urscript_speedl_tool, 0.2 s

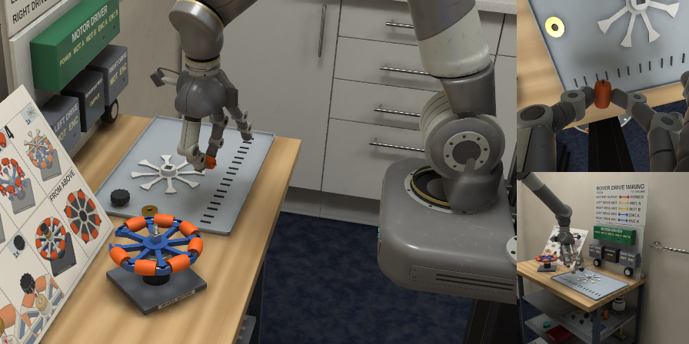R -59 722 1276, 4 100 9, 46 -10 88, 16, tips 0 -21 175, 30 101 174, 0 18 178, -30 101 174. Camera 1640, 3 51 86, 100 -5 0

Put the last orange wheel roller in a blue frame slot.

speedl(in_tool([0.005, -0.252, -0.156, -0.04, -0.13, 1.25]), a=5)
rq_move(252)
set_thumb([0.000, 0.000, 0.000])
set_index([0.000, 0.000, 0.000])
set_middle([0.000, 0.000, 0.000])
set_ring([0.000, 0.000, 0.000])
